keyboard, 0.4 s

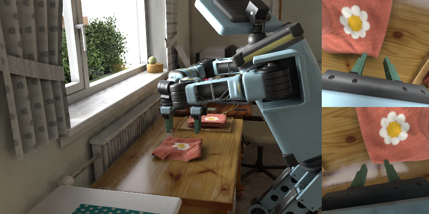R 20 505 1529, 2 100 -1, -27 0 -96, 45. L 157 504 1493, -2 100 0, 29 0 96, 45. Base. Camera 586, -1 25 97, 100 5 0

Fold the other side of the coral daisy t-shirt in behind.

R> d2 r15 s7 e9 x2 L> a12 r15 s42 e11
